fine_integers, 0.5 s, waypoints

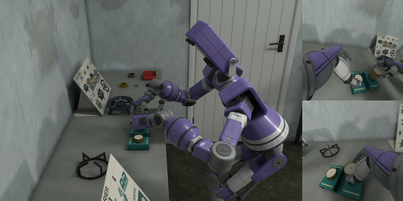R 546 -74 112, 3 66 -75, 100 -4 1, 27, tips 15 17 124, 16 73 125, 6 45 63, -10 43 55. L 527 118 196, 0 -76 -65, -100 0 0, 52, tips 15 -1 124, 15 -92 126, 6 -43 74, -10 -41 66. Base. Camera 471 1374 946, 0 -89 -45, -100 1 -3
54617,-7437,11198,-18424,-17677,-7054,2742,1497,1667,12434,1570,7350,12530,637,4468,6299,-1045,4294,5549,52711,11839,19576,17130,-17073,7869,5180,1510,-83,12442,1507,-9205,12560,642,-4321,7370,-984,-4057,6560,0,0,0

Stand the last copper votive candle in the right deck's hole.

54515,-7287,10019,-18225,-17713,-7023,1219,1796,3468,12134,1734,5714,12149,639,4474,6298,-1042,4254,5569,52704,11830,19563,17135,-17073,7863,5238,1525,-76,12435,1512,-9223,12558,644,-4334,7329,-988,-4087,6546,1,9,1
